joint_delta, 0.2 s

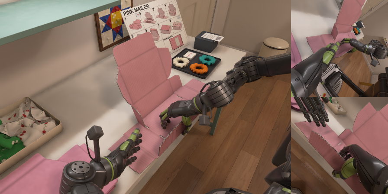R joints 52 14 -81 115 16 -91 71, 391 65 15, 6 2 -100, 95 30 6, 57, tips 15 12 125, 20 84 125, 4 85 125, -12 78 122, -28 80 109. L joints 28 71 -42 94 137 -74 10, 343 246 101, -64 -73 -23, -74 51 45, 30, tips 55 -104 75, 27 -143 97, 5 -153 102, -18 -145 97, -40 -123 85. Torso joints 341. Base. Camera 135 528 596, 50 -58 -64, -76 -65 0

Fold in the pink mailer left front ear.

R496502499491510505497498t500501500i500497500m500499501r500501500l500500500 L404586515577556557419499t500500499i500501500m499500500r500500500l500500500 B500500500
